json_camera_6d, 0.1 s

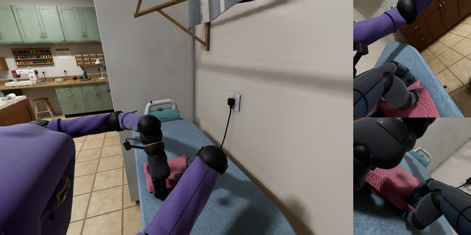R 54 208 558, 2 87 49, -14 -48 87, 9, tips 17 20 105, 26 45 104, 7 45 104. L -63 226 530, 0 90 43, -41 -39 82, 9, tips 16 -28 103, 26 -53 106, 7 -53 106. Camera 1295, -4 -93 -36
{"right": {"position": [0.054, 0.208, 0.558], "rotation": [-0.990, 0.081, -0.112, -0.137, -0.480, 0.866], "gripper": 0.009, "thumb": [0.017, 0.020, 0.105], "index": [0.026, 0.045, 0.104], "middle": [0.007, 0.045, 0.104]}, "left": {"position": [-0.063, 0.226, 0.530], "rotation": [-0.910, 0.177, -0.374, -0.414, -0.394, 0.820], "gripper": 0.009, "thumb": [0.016, -0.028, 0.103], "index": [0.026, -0.053, 0.106], "middle": [0.007, -0.053, 0.106]}}

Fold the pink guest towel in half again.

{"right": {"position": [0.057, 0.214, 0.557], "rotation": [-0.991, 0.076, -0.111, -0.133, -0.473, 0.871], "gripper": 0.000, "thumb": [0.019, 0.045, 0.097], "index": [0.026, 0.030, 0.098], "middle": [0.007, 0.036, 0.102]}, "left": {"position": [-0.062, 0.231, 0.529], "rotation": [-0.911, 0.174, -0.374, -0.412, -0.394, 0.822], "gripper": 0.000, "thumb": [0.019, -0.046, 0.097], "index": [0.026, -0.039, 0.099], "middle": [0.007, -0.046, 0.103]}}
